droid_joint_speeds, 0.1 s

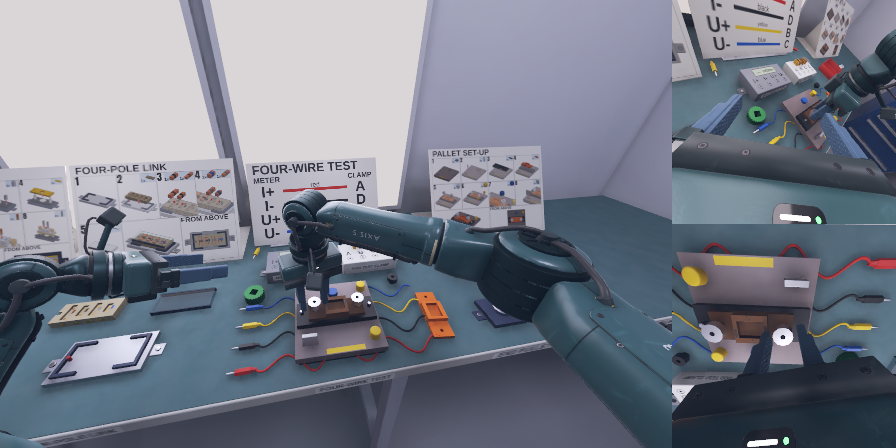R joints 88 -8 -89 68 -92 91 -138, 447 119 69, 0 -1 -100, -55 83 -1, 35. L joints -10 43 34 130 -94 69 -5, 415 311 165, 72 -56 -40, -48 -83 28, 110. Torso joints 248. Base. Camera 118 15 460, 85 14 -51, 17 -99 0

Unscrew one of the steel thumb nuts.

[-0.01, 0.00, 0.01, -0.02, 0.00, 0.01, 1.73, 0.68, 0.00, 0.00, 0.00, 0.00, 0.00, 0.00, 0.00, 0.00, 0.000, 0.000, 0.000, 0.00]
